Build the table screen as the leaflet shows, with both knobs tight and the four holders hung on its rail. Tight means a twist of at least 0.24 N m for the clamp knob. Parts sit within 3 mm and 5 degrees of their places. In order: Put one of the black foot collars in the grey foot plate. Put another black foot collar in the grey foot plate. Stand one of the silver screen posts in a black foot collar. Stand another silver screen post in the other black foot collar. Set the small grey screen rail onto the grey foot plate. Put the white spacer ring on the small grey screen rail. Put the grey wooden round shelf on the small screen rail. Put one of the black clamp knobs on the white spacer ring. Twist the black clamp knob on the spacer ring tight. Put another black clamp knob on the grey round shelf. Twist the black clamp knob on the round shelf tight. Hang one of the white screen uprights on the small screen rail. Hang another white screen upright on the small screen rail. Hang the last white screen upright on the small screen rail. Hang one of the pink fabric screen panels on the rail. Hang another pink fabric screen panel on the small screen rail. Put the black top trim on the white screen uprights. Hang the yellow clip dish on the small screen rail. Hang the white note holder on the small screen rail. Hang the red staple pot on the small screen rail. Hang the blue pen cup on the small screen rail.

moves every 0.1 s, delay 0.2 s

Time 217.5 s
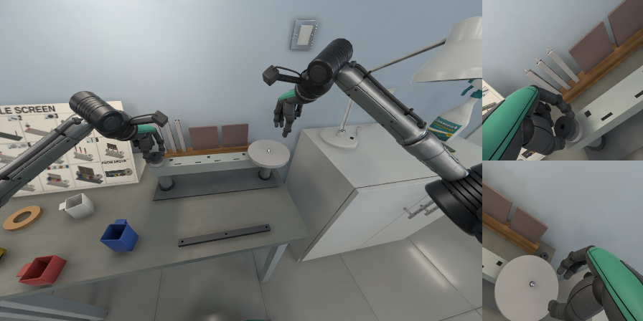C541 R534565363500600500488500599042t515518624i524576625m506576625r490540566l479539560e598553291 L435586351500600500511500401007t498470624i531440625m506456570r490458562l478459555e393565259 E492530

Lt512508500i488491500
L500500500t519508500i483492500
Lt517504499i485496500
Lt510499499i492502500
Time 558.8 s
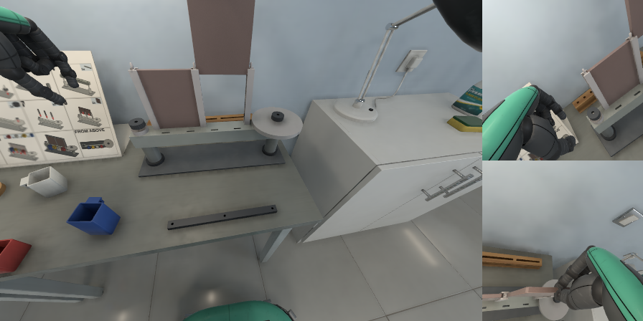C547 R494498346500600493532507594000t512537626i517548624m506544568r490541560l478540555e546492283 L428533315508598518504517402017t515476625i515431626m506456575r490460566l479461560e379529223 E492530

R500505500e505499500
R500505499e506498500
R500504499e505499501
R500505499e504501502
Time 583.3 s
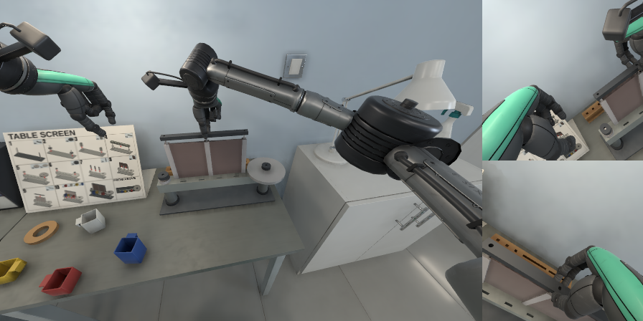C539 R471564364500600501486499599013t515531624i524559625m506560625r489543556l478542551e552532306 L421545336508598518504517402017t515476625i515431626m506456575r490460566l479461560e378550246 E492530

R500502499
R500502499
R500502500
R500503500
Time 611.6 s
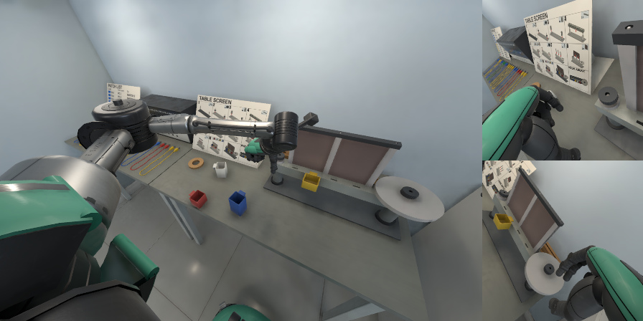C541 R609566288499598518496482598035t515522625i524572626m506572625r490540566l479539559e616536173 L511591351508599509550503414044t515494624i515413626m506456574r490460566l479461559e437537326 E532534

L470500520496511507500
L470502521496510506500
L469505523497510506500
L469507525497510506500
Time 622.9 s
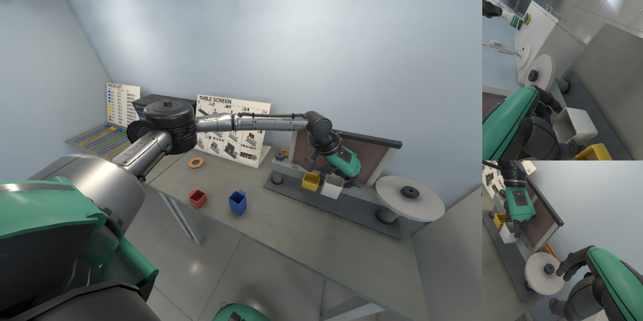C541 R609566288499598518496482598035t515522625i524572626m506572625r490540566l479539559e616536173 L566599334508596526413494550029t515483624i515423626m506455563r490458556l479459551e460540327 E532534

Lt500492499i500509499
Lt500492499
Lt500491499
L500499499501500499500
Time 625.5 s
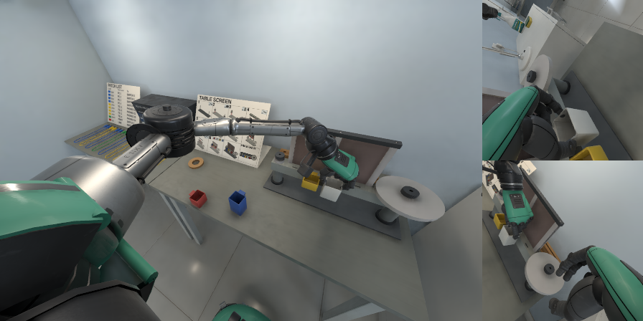C541 R609566288499598518496482598035t515522625i524572626m506572625r490540566l479539559e616536173 L566602334512596526414496551024t515480624i515426626m506455564r490457556l479458551e459542327 E532534

Lt500499500i500501500
Lt500501500i500499500
Lt500502500i500498500
Lt500502500i500498500
Lt500503500i500497500
Lt500504500i500495500m500501504r500501503l500502503
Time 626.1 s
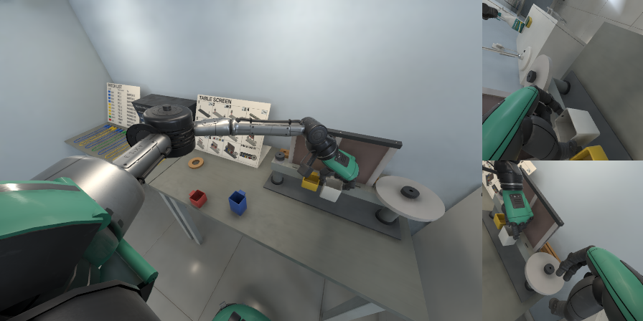C541 R609566288499598518496482598035t515522625i524572626m506572625r490540566l479539559e616536173 L566602334512596526414496551027t515482624i515425626m506455564r490457556l479458551e459542327 E532534

L500500500m500500506r500502506l500501504
Li500498500m500500506r500503507l500501505
Lm500500506r500501505l500501504
Lt500501500r500500504l500501504
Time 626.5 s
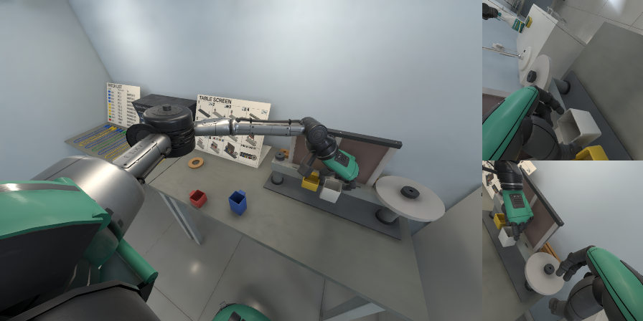C541 R609566288499598518496482598035t515522625i524572626m506572625r490540566l479539559e616536173 L566602334512596526414496551033t515486624i515420626m506456567r490458559l479459554e459542327 E532534

Lm500501503r500500502l500501503
Lt500502500
Lm500500501
hold
L500499500
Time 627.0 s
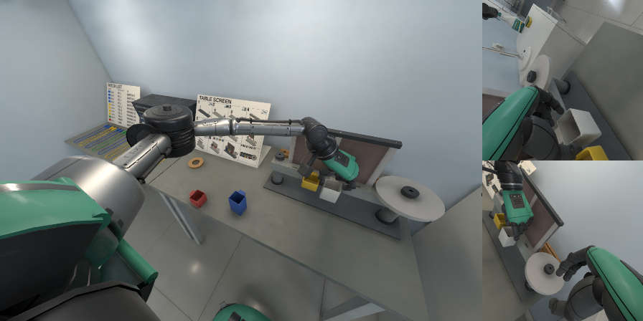C541 R609566288499598518496482598035t515522625i524572626m506572625r490540566l479539559e616536173 L566602334512596526414496551033t515486624i515419626m506457574r490460566l479461559e459542327 E532534

L500493500t501502500
L499486499e498490501
L494480495500499500500t501500500
L488479492500498500500t500499500
L482483492500494500500
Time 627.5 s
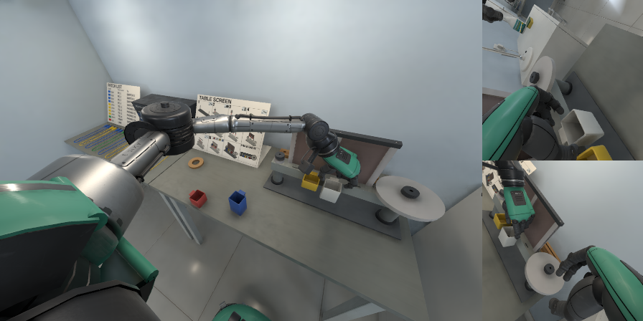C541 R609566288499598518496482598035t515522625i524572626m506572625r490540566l479539559e616536173 L566598334512596527414497551035t515488624i515419626m506456574r490460566l479461560e459540327 E532534

L476489496499489500500
L470494500499486501500
L466495503499486501500
L462496505500487501500
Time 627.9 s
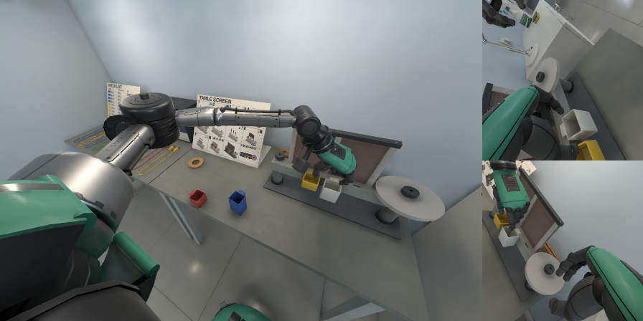C541 R609565288499598518496482598035t515522625i524572626m506572625r490540566l479539559e616536173 L558592331509596527409497541034t515487624i515419626m506456574r490460566l479461560e451535327 E532534

L459497508500487501500e461493493
L458497510500486501500
L459497510499486500500
L462499509499486500500
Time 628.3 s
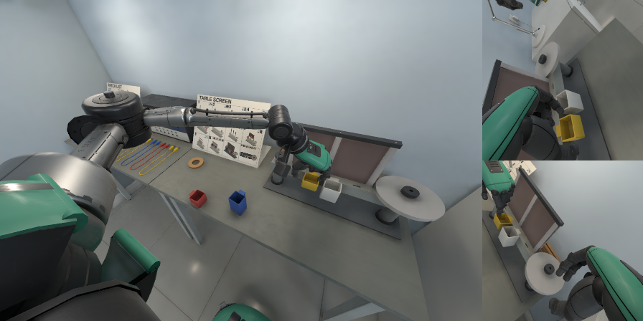C541 R609565288499598518496482598035t515522625i524572626m506572625r490540566l479539559e616536173 L542591334503596528403496523034t515487624i515419626m506456574r490460566l479461560e436533325 E532534

L464499507499486501500
L466500506499486501500
L466500506500486501500
L466502506500485501500
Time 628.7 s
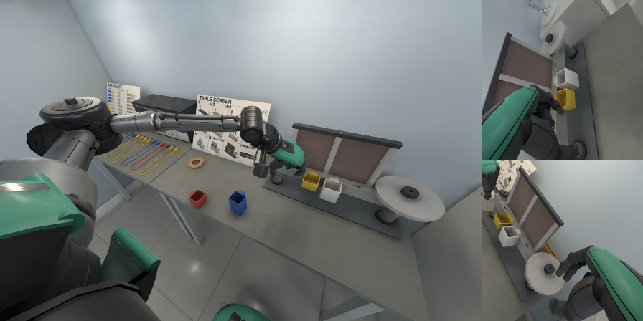C541 R609566288499598518496482598035t515522625i524572626m506572625r490540566l479539559e616536173 L526591337497596527400496502034t515487624i515419626m506456574r490460566l479461560e421533320 E532534

L465502507500485501500
L465504507499485501500
L465504507499485501500
L467505507499485501500
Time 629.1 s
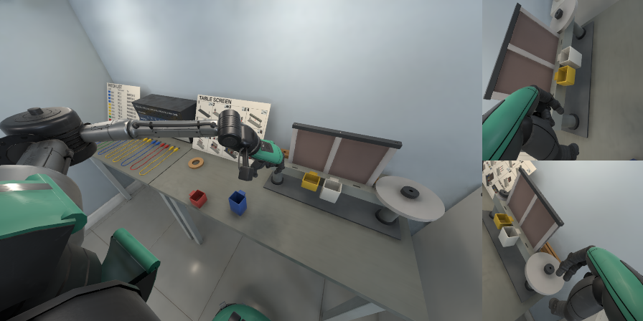C541 R609566288499598518496482598035t515522625i524572626m506572625r490540566l479539559e616536173 L511591340491596526402496482034t515487624i515419626m506456574r490460566l479461560e410534314 E532534

L468505507500485501500
L467505506500485500500
L466506506500485500500
L466507506499485501500
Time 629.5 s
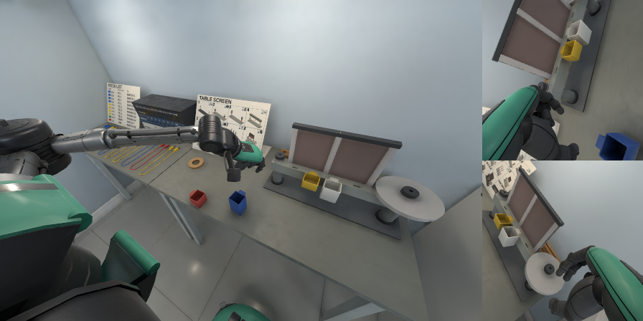C541 R609566288499598518496482598035t515522625i524572626m506572625r490540566l479539559e616536173 L497593342486596522408495461034t515487624i515419626m506456574r490460566l479461560e400536306 E532534

L467507506499485501500
L468507506500485501500
L468508505500485501500
L467508504499486501500e487503479
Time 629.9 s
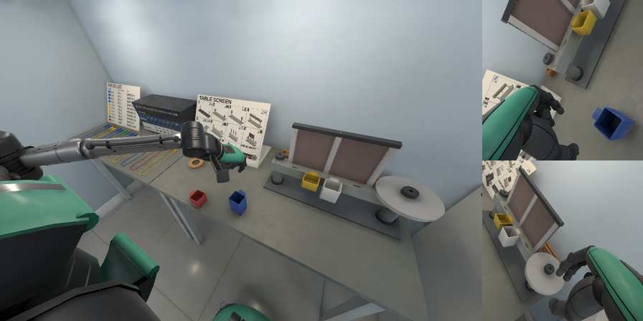C541 R609566288499598518496482598035t515522625i524572626m506572625r490540566l479539559e616536173 L483596345481597518419495442034t515487624i515419626m506456574r490460566l479461560e393536297 E532534

L466508504499486500500e487504478
L464510503500488500500e486504475
L463512502500489501500e487501474
L463515499500490501500e489500474
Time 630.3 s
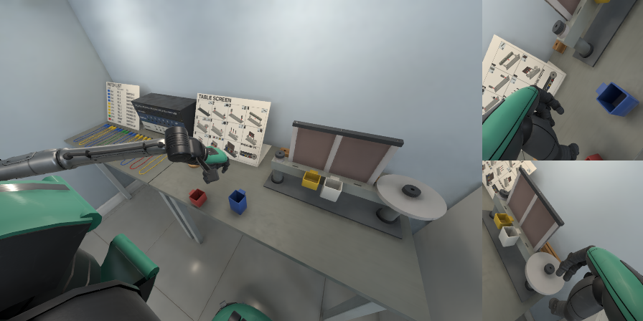C541 R608566289499598518496482598035t515522625i524572626m506572625r490540566l479539559e615538173 L468600347478597513432494427034t515487624i515419626m506456574r490460566l479461560e387538289 E532534

L464518499500491500500e490500475
L468520500500491500500e493500480
L473520501500491500500e496499487
L481525500499493501500
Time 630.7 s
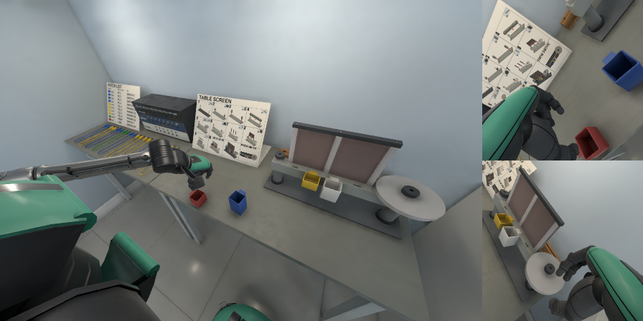C541 R609565288499598518496482598035t515522625i524572626m506572625r490540566l479539559e616536173 L456605346476596510441494419034t515487624i515419626m506456574r490460566l479461560e383537278 E532534

L490523501
L496519501
L497515499
L499508499
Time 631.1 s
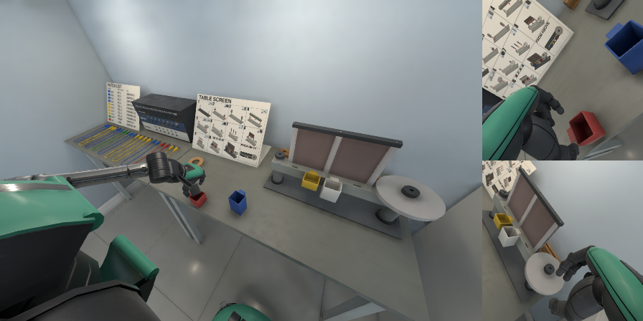C541 R609565288499598518496482598035t515522625i524572626m506572625r490540566l479539559e616536172 L447615346475596507449493414034t515487624i515419626m506456574r490460566l479461560e382537275 E532534

L499503500
hold
hold
Lt499503500i500497500
L501502500
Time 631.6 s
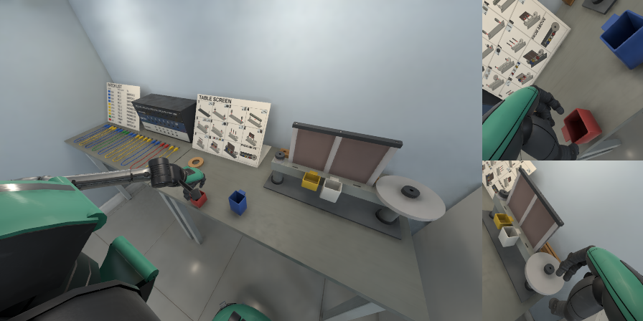C541 R609565288499598518496482598035t515522625i524572626m506572625r490540566l479539559e616536173 L447619346474596507449493414034t515487624i515419626m506456574r490460566l479461560e382537276 E532534

L502504500t500503500
L502506499t500501500
L501506499
L501506499
L501505500
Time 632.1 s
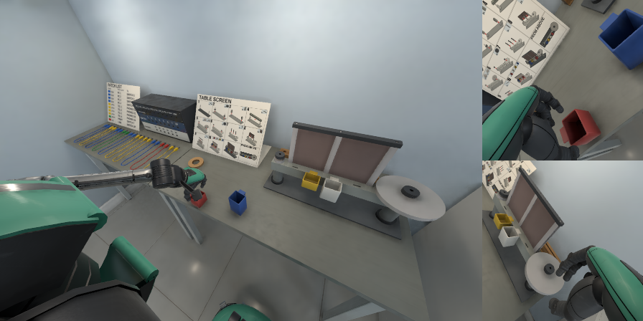C541 R609565288499598518496482598035t515522625i524572626m506572625r490540566l479539559e616536173 L447620346474596507449493414038t515490624i515417626m506456574r490460566l479461560e383537278 E532534

L501505500
L500506500
L500506500
L500505500
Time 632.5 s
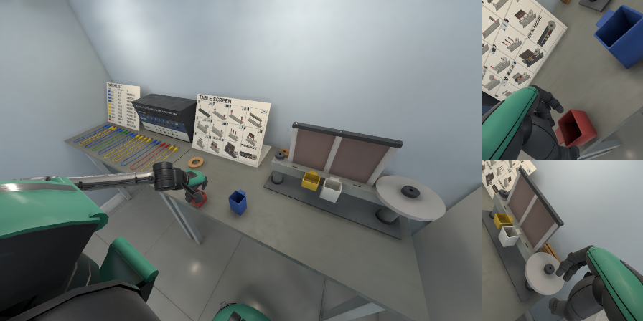C541 R609565288499598518496482598035t515522625i524572626m506572625r490540566l479539559e616536173 L448622346475596507449493414039t515490624i515417626m506456574r490460566l479461560e383537279 E532534

L500504500
L500503500
hold
hold
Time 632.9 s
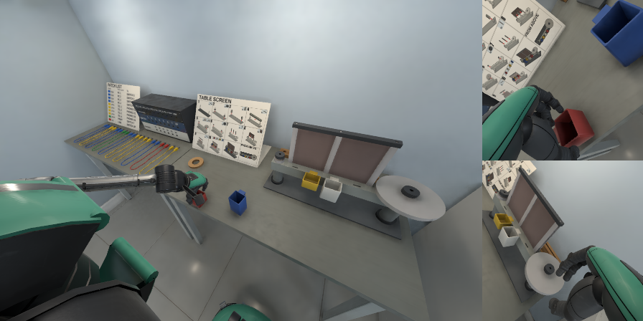C541 R609565288499598518496482598035t515522625i524572626m506572625r490540566l479539559e616536173 L448625346474596507449493414039t515490624i515417626m506456574r490460566l479461560e384537280 E532534

hold
Lt500495500i500504500
Li500505500
Lt500495500
Lt500496500i500505500
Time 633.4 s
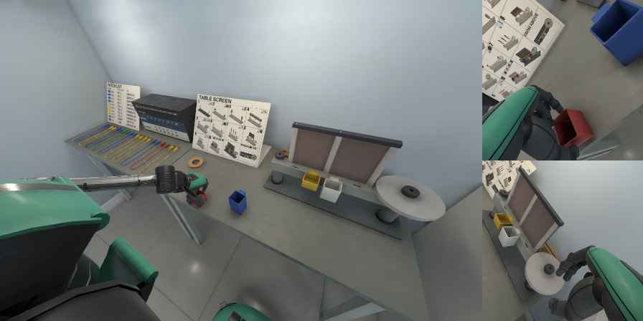C541 R609565288499598518496482598035t515522625i524572626m506572625r490540566l479539559e616536173 L448625346474596507449493414035t515488624i515419626m506456574r490460566l479461560e384537281 E532534

Li500505500
Lt500501500i500501500
Lt501496499i501505499m500500499l500500499
Lt501493499i501507499m500500497r500500497l500500497
Ll501500497
Lt500492499i500507499m500500497r500500497
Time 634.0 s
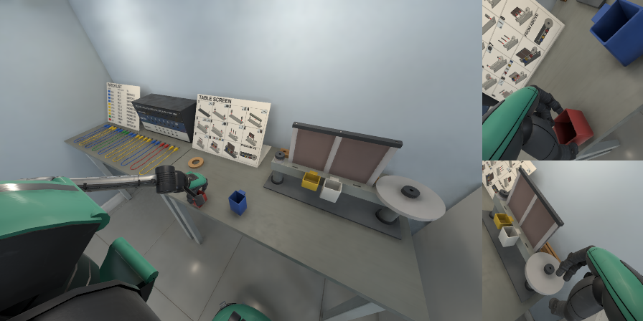C541 R609565288499598518496482598035t515522625i524572626m506572625r490540566l479539559e616536173 L448625346475596507449493414031t515486624i515423626m506456574r490460566l479461559e384537281 E532534

Lm500500497r500500497l501499498
Lm500500497l500500498
Lm500500497r500500497l500500498
L500497500m500500497l500500498
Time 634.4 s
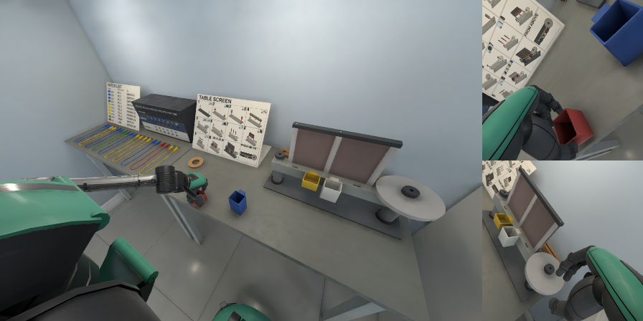C541 R609565288499598518496482598035t515522625i524572626m506572625r490540566l479539559e616536173 L448625346475596507449493414029t515485624i515424625m506456570r490460562l479461556e384537281 E532534

L501491500
L502484501m500499498r500499498l500499499
L503478501500501500500
L506473501500504500500e496501490
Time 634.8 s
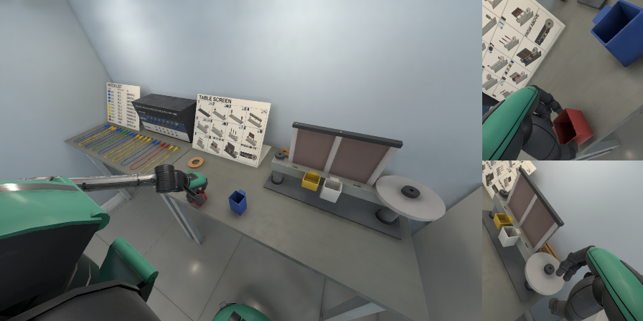C541 R609565288499598518496482598035t515522625i524572626m506572625r490540566l479539559e616536172 L448624346475596507449493414029t515484624i515423625m506456567r490460559l479460554e384537280 E532534

L512469501500507500500m500500499r499498499l500499499
L518468501500509500500
L524470502500511500500
L527474503500511500500
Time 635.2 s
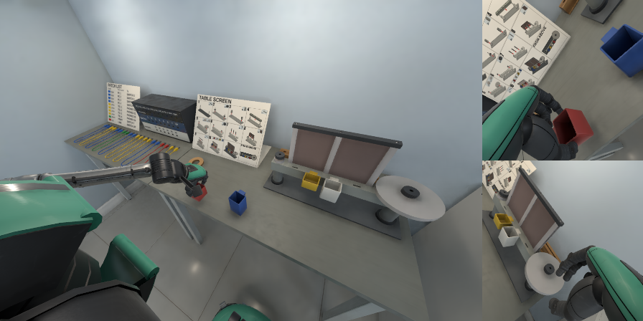C541 R609565288499598518496482598035t515522625i524572626m506572625r490540566l479539559e616536173 L451613347475596509445493417030t515484624i515423625m506455565r490458558l479459553e382537277 E532534

L529480501500511500500
L529485498500512500500
L529488497500513500500
L529491496500514500500
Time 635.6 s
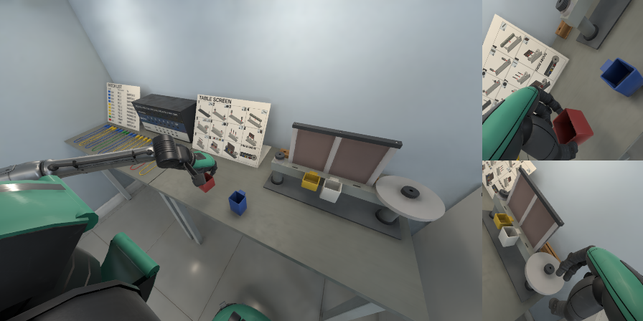C541 R609565288499598518496482598035t515522625i524572626m506572625r490540566l479539559e616536173 L460604348476596512434493425030t515484624i515423625m506455564r490457557l479459552e384537282 E532534

L531493495500514500500
L532494494500514499500
L533494494500514499500
L534495494500514500500
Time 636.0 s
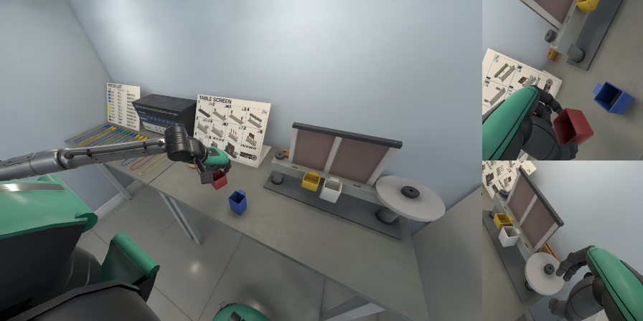C541 R609565288499598518496482598035t515522625i524572626m506572625r490540566l479539559e616536173 L472599347479596516421493439030t515484624i515423625m506455564r490457557l479459552e388536289 E532534

L536495493500514500500
L536495492500514500500
L536496491500514499500
L535497491500514499500e521496522
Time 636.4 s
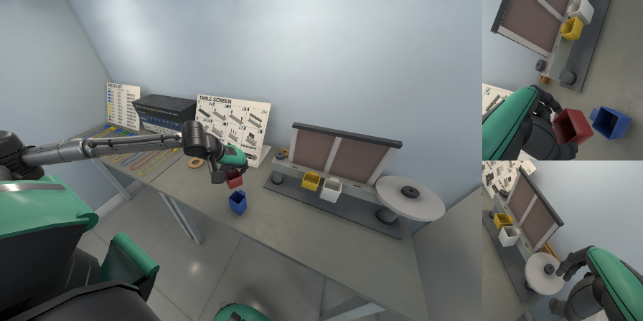C541 R609565288499598518496482598035t515522625i524572626m506572625r490540566l479539559e616536173 L486597344482596520411493456030t515484624i515423625m506455564r490457557l479459552e394536299 E532534

L534497490500514500500
L534498489500514500500
L533500487500513500500
L533500486500512499500
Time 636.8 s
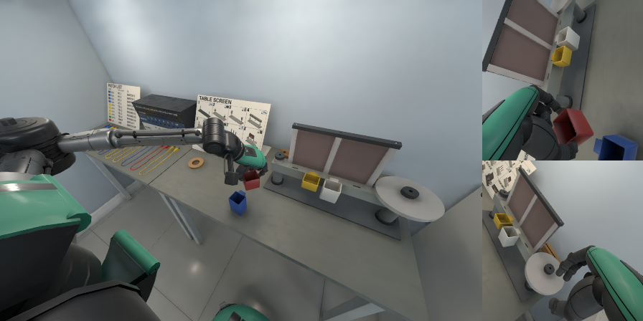C541 R609566288499598518496482598035t515522625i524572626m506572625r490540566l479539559e616536173 L501596341487596523404493474030t515484624i515423625m506455564r490457557l479459552e403535309 E532534

L532500485500512499500
L532500485500512499500e526496516
L532500485500512500500t499493499
L532500486500511500500
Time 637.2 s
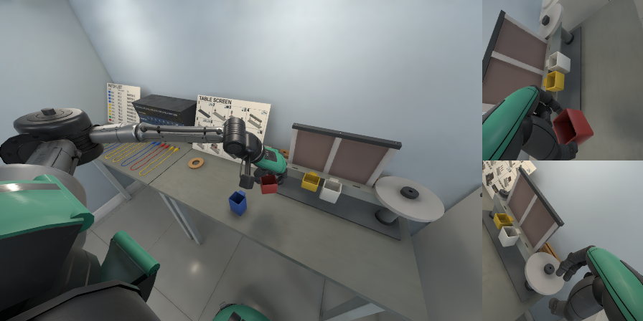C541 R609566288499598518496482598035t515522625i524572626m506572625r490540566l479539559e616536173 L517596335492596525400493495030t515484624i515423625m506455564r490457557l479459552e413536316 E532534

L532499485500511500500
L531499484500512499500
L530498483500512499500
L530499484500512499500
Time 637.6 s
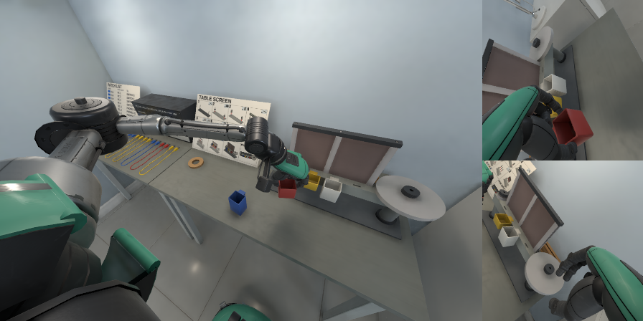C541 R609565288499598518496482598035t515522625i524572626m506572625r490540566l479539559e616536172 L530596329496596526401493511030t514484624i515424625m506455564r490457557l479459552e425534322 E532534

L530500484500511500500
L531499485500511500500e532498506
L531498487500512500500e532497504
L533498489500511499500e533499503
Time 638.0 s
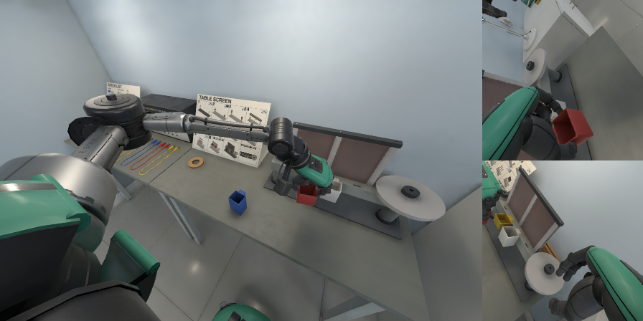C541 R609565288499598518496482598035t515522625i524572626m506572625r490540566l479539559e616536173 L543596322501596526404493528030t514484624i515424625m506455564r490457557l479459552e437534326 E532534

L536500490500509499500
L538502491500507500500
L540501492500506500500
L538502495500505499500
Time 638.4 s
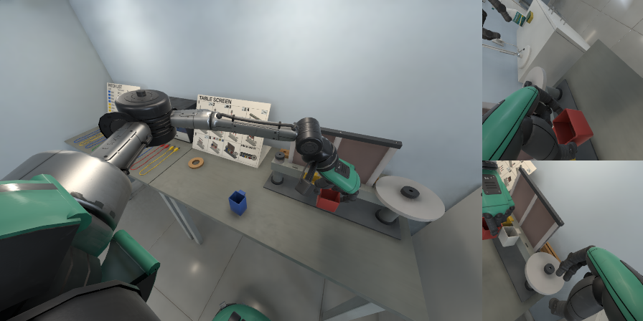C541 R609566288499598517496482598035t515522625i524572626m506572625r490540566l479539559e616536173 L557596318505596526409493542030t514484624i515424625m506455564r490457557l479459552e452534327 E532534

L532502502500505499500
L524502511500504499500
L518502518t501493500i501508499e517504496
L513502520e513502496
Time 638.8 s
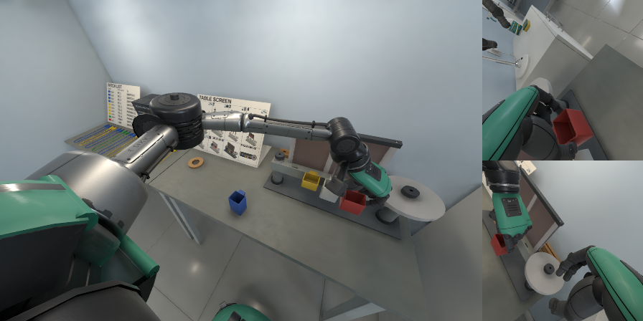C541 R609565288499598518496482598035t515522625i524572626m506572625r490540566l479539559e616536173 L572596316506597525413493549030t514484624i515424625m506455564r490457557l479459552e466537326 E532534

L510501517
L507501511
L503501505
hold
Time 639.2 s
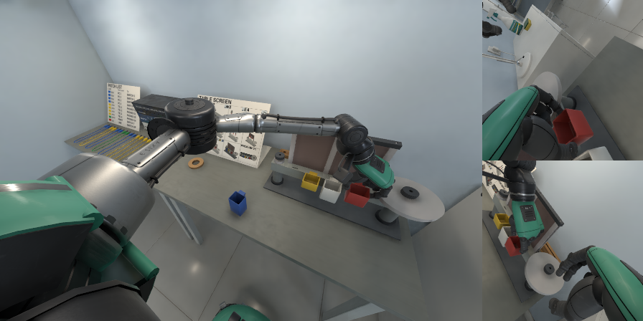C541 R609566288499598518496482598035t515522625i524572626m506572625r490540566l479539559e616536172 L579597323507597525414493550030t514485624i515424625m506455564r490457557l479459552e473539324 E532534

hold
hold
L500500500
L500502501501499500500
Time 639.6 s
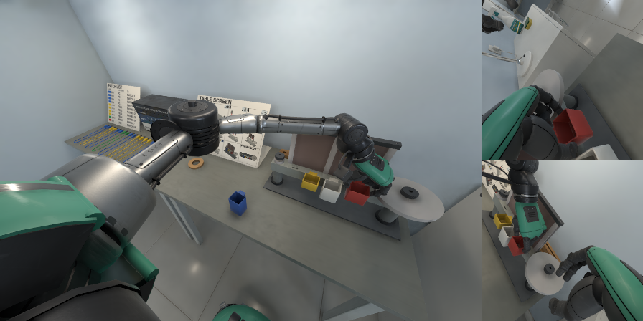C541 R609566288499598518496482598035t515522625i524572626m506572625r490540566l479539559e616536173 L580598325507597525414494550030t514485624i515424625m506455564r490457557l479459552e473539324 E532534

L500503501
L500503501501499500500
L500503501
L500502501
L500501501
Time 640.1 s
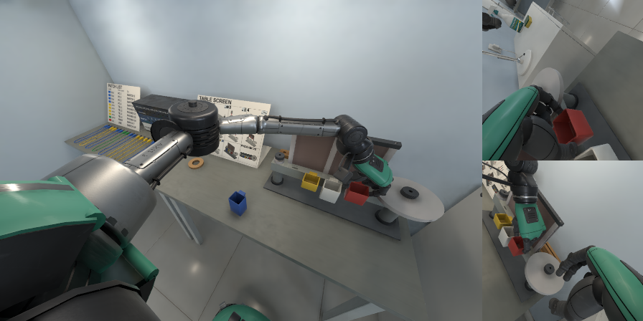C541 R609566288499598518496482598035t515522625i524572626m506572625r490540566l479539559e616536173 L580599325507596526413493549030t514485624i515424625m506455564r490457557l479459552e474540324 E532534

L500501500
hold
hold
hold
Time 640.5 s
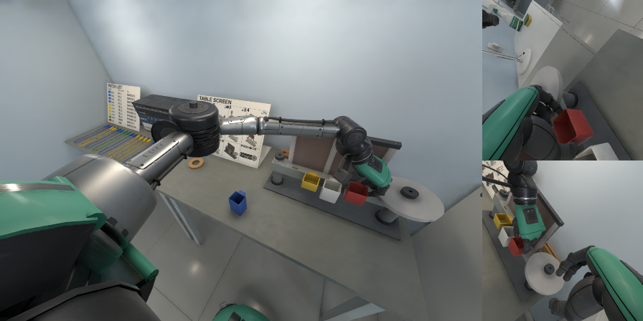C541 R609566288499598518496482598035t515522625i524572626m506572625r490540566l479539559e616536173 L580600326507596526413493549030t514485624i515424625m506455564r490457557l479459552e474540324 E532534

L500499500501500499500
hold
L500500500
L501500499
hold
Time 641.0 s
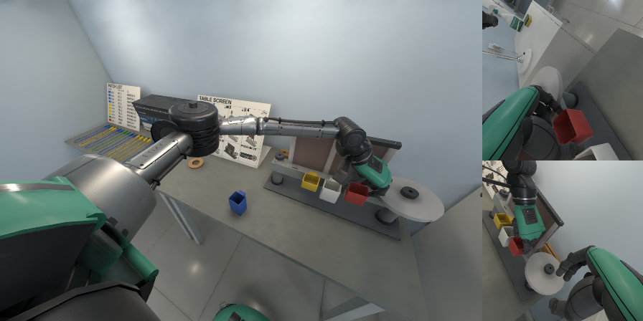C541 R609566288499598518496482598035t515522625i524572626m506572625r490540566l479539559e616536173 L580600326508596527413493549030t514485624i515424625m506455564r490457557l479459552e473540324 E532534

hold
Lt502492499i501507499
hold
hold
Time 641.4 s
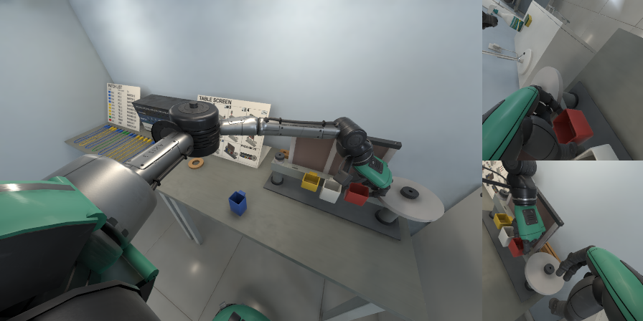C541 R609566288499598518496482598035t515522625i524572626m506572625r490540566l479539559e616536173 L580600325508596527413493549030t514485624i515424625m506455564r490457557l479459552e474540324 E532534

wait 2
L499500500
L499501500
hold
L500502500
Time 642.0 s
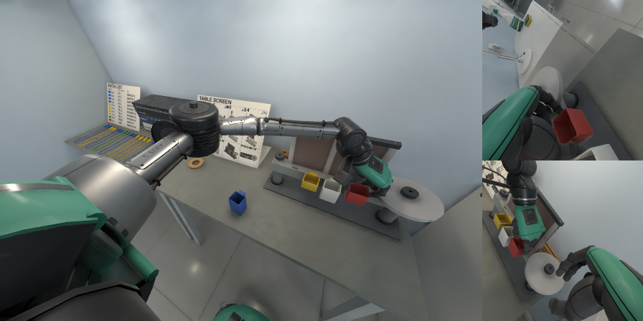C541 R609566288499598518496482598035t515522625i524572626m506572625r490540566l479539559e616536173 L580600325508596527413493549030t516484624i515423625m506455564r490457557l479459552e474540324 E532534

L500502500t499493499i501507499
L500502500
L500503500
L500503500
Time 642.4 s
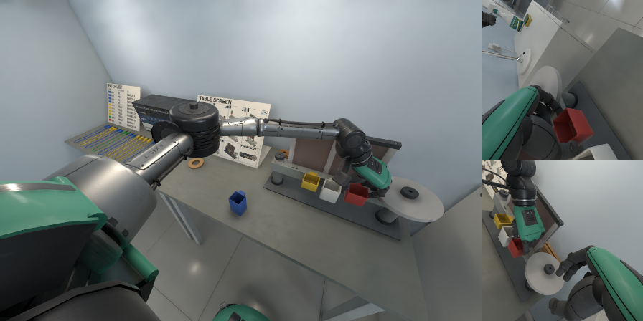C541 R609566288499598518496482598035t515522625i524572626m506572625r490540566l479539559e616536173 L580601325508596527413493549028t516483624i515425625m506455564r489457557l479459552e474540324 E532534

L500503500
hold
hold
hold
